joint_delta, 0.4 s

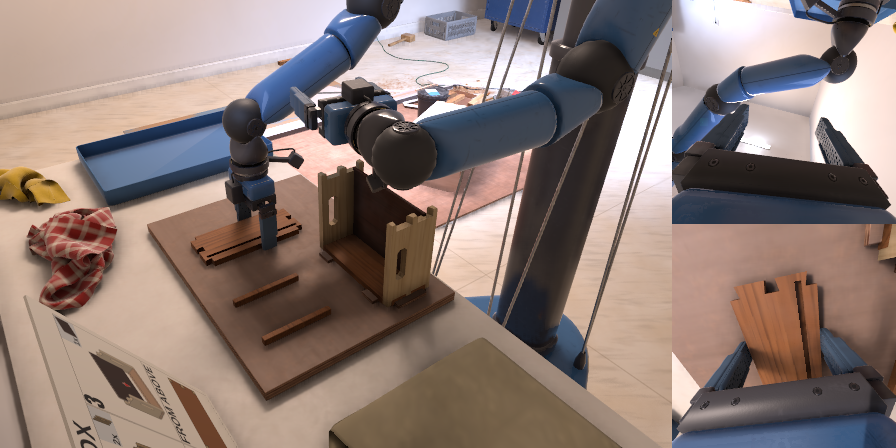R joints -3 31 37 0 -68 3, 579 -192 30, 0 0 -100, 1 100 0, 94. L joints -4 19 71 90 -97 -90, 508 -38 333, -19 -98 0, 98 -19 0, 94. Torso joints 815. Base. Camera 931 594 617, -47 -68 -56, -82 57 -1

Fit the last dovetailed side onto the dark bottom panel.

R500500499500501500460 B500500500
